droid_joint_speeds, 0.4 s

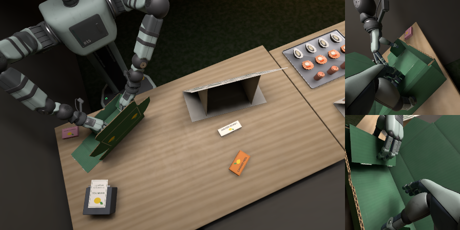R joints 134 20 -6 119 -26 8 -60, 471 -195 849, 4 4 -100, 76 65 6, 81, tips 12 -9 104, 18 89 104, 3 90 105, -10 91 102. L joints 117 13 41 110 5 2 -70, 433 -34 844, 2 -3 -100, -28 96 -4, 47, tips 12 -13 104, 17 -71 105, 3 -73 104, -10 -70 102. Torso joints 684. Base. Camera 928 -10 1732, -33 15 -93, 54 84 -6

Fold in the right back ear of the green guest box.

[0.20, 0.20, -0.27, -0.34, -0.15, -0.67, -0.18, 0.00, 0.000, 0.000, 0.000, 0.000, 0.000, 0.000, 0.000, 0.000, 0.000, 0.000, 0.000, 0.000, 0.00, 0.01, 0.00, 0.01, -0.01, 0.00, 0.00, 0.60, 0.000, 0.000, 0.000, 0.000, 0.000, 0.000, 0.000, 0.000, 0.000, 0.000, 0.003, 0.000, 0.000, 0.000, 0.000, 0.000]
